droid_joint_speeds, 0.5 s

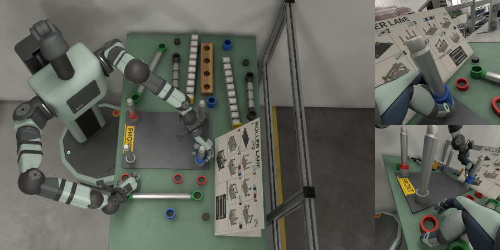R joints 113 31 46 86 15 -55 -72, 461 -86 34, -52 13 -85, 25 97 0, 56, tips 13 5 105, 20 74 106, 5 74 106, -9 34 55. L joints 135 -10 -21 101 -27 12 43, 620 200 73, 22 -44 -87, -91 -42 -1, 34, tips 13 -15 104, 20 -62 105, 6 -62 105, -9 -36 47. Torso joints 655. Base. Camera 914 -200 1656, -26 27 -93, 69 72 2

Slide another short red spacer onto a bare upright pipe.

[-0.09, 0.03, 0.06, 0.04, 0.07, 0.09, -0.08, 0.31, 0.000, 0.000, 0.000, 0.000, 0.000, 0.000, 0.000, 0.000, 0.000, 0.000, 0.000, 0.000, 0.00, 0.00, 0.00, 0.00, 0.00, 0.00, 0.00, 0.77, -0.001, 0.003, 0.001, 0.000, 0.000, 0.000, 0.000, 0.000, 0.000, 0.000, 0.000, 0.000, 0.000, 0.000, 0.000, 0.000]
